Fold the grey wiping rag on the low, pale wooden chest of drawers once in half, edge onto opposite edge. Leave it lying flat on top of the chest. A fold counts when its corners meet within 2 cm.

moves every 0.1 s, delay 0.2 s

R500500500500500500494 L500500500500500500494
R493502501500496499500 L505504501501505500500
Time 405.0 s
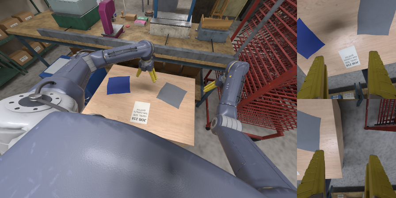C558 R627658363500600500591500459110e594620287 L498644389500600500591500459110e416589363

R483506503500489498480 L514510502502513501480
R468512506501480497500 L525519504503523501500
R456516509502472496467e477516494 L533527506504532501470
R449520510502467495500e474518492 L537534506505538501500
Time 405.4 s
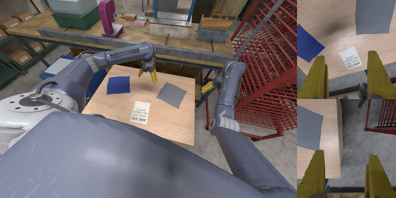C558 R623660364502600500595498468109e592621287 L502646390499600502586501448102e419591363

R448522510502466495469e472517492 L538537506506541502480
R448525509501466495500e470516492 L537539506507541502500
R449526510501466495489e470514492 L535540506507541501487
R451529510502466495500e472513492 L532542505506540501500
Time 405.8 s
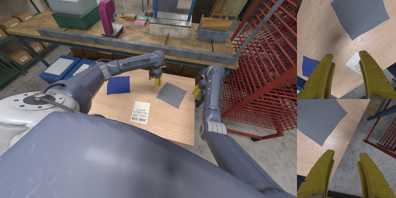C558 R603668368508600505599492514065e581628284 L517660392500600508547507412066e433602361

R452531509502466496500e473512491 L529545504506540501500
R454534508502466496500e474511491 L526547504507541501500
R457537508502466495500e476510491 L523548504507541501500
R466534506502471496500e481508493 L518541504506535500500
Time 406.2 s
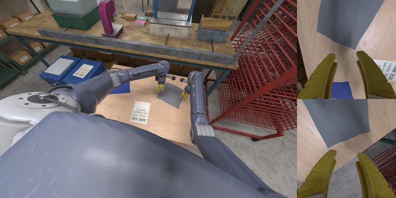C558 R580682373511599512576484563059e567634280 L531680395505599515485516402059e448615354

R477525505502479497500e492505495 L512530502504525500500
R489514503501489499500e500503497 L506516502503514500500
R496506501501496500500e503501498
R500501500 L500501500
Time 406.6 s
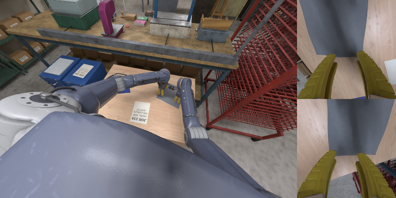C558 R569693375511598517552480583059e562636278 L537693396510598517450520416059e453618352

hold
R501500500500500500500
hold
R500502500 L500502500
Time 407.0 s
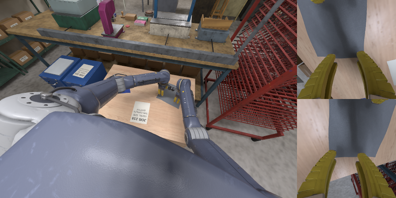C558 R569693375511598518551479584059e563636278 L537693396510598518449521416059e453619351

R500508500 L500508500
R500516500 L499516501
R500525500e499499502 L499525501
R500529501e500498503 L500530501
R501525501e501498503 L500525500
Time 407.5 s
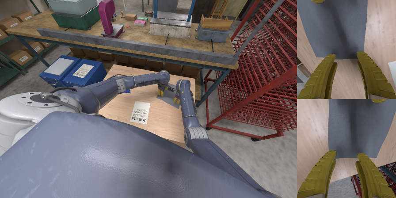C558 R569698375511598518551479583059e562636278 L536698396510598518449521416059e455620350

R500517501e501498502 L499517501
R500511500e501499501 L500511500
R500508498500499500500 L500508497
R500504490500498500500 L499504488500498500500
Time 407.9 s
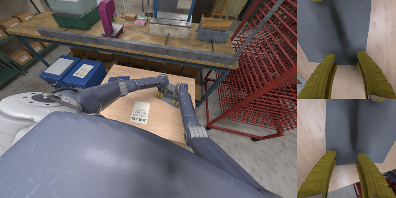C558 R569706375511598518551479584059e562635280 L536706396510598518449521416059e457623348

R501504480500496500500 L498504476500496500500
R502504468500494500500 L497504461500494500500
R503504460500492500500 L496503451500492500500
R502503455500492500500e503528452 L496503446500491500500
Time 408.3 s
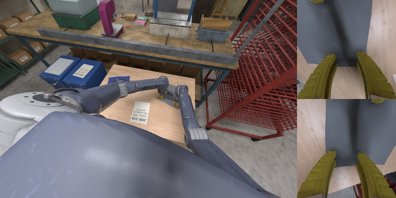C558 R569708372510598518549479585058e563638276 L536708392510598518451521415058e456624346

R502503456500492500500e501524454 L496503448500492500500
R501503466500493500500e500516466 L497504459500494500500
R502502478e497510478 L498503473500496500500
R500499489499498499500e493505490 L499499486
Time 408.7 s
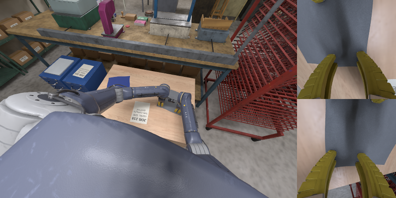C558 R570708356508598520539479590058e565648258 L535708372508598519461521410058e449630340

R500495497e493501499 L500495496499499500500
R503490507497500501500 L503491507497499501500
R507490517494500503500 L506490516494500502500
R511498527490500504500 L510497526490500504500
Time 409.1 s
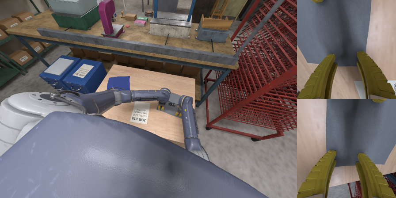C558 R570707350508598519535479591059e563651252 L534707365507598519464520409059e447632338

R512506531488500504500 L512505531488500505500
R511510527489500504500 L511510528489500504500
R507510518492500503500 L507511519493500502500
R503510508 L503510509497500501500
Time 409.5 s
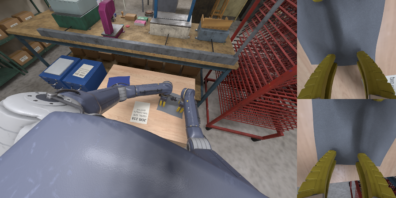C558 R574706360503600507536492593059e566642270 L538706374502600507464507407059e457628343

R501508503 L501508503
hold
L500504500
hold
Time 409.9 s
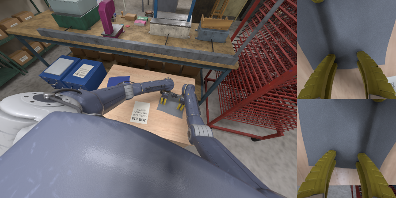C558 R576710365500600500536500593058e567634281 L540710380500600500464500407058e466626344

hold
R500502499500500500490 L500503499500500500490
R501502499500500500490 L501502499500500500490
R502501499500500500490 L501502499500500500490
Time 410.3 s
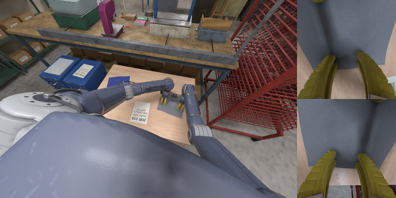C558 R576710365500600500536500593058e567634281 L540710380500600500464500407058e466626344

L502502499
R502502499 L501502499500500500490
R501502499500500500490 L501502499500500500490
R502501499500500500490 L501502499500500500490
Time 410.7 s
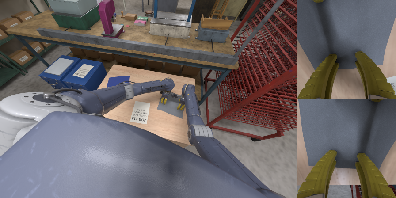C558 R577710365500600500536500593053e567634280 L540710380500600500464500407050e466626344

R502501498500500500490 L501501499500500500490
R502500499500500500490 L501500499500500500490
R501498499500500500490 L501499499500500500490
R501497500500500500490 L501498499500500500490
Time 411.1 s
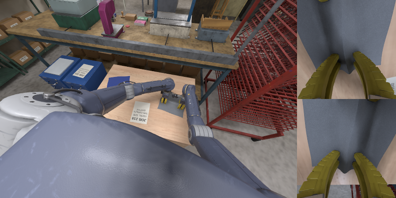C558 R577710364500600500536500593035e568634280 L541710379500600500464500407034e467626344

R501498499500500500474 L501497499500500500490
R502498500 L501497500500500500490
R502498499 L501498500500500500492
R502497500 L502498500500500500493
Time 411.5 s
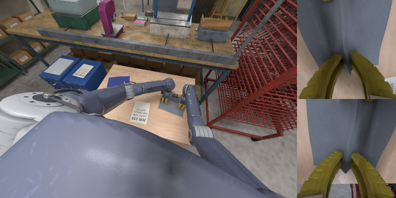C558 R578709364500600500536500593017e568634280 L542709379500600500464500407017e467626344

R501498499 L502498499
R501498500 L502498499
R501498499 L501498499
hold
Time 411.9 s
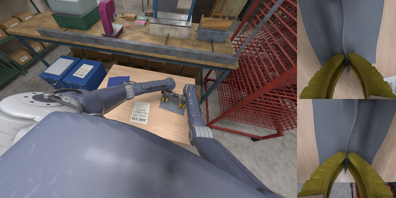C558 R578708364500600500536500593001e568635279 L542708379500600500464500407005e467625344

hold
hold
L499501500500500500513
R499500501 L499502501
L499504501
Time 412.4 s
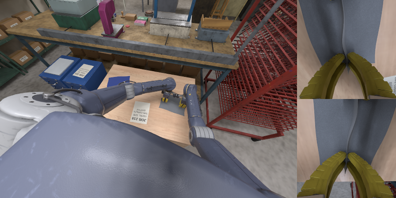C558 R579707363500600500536500593001e569635279 L542708379500600500464500407005e467625344

R498500501 L499505501
L498505500
L498504500500500500493
R499500500
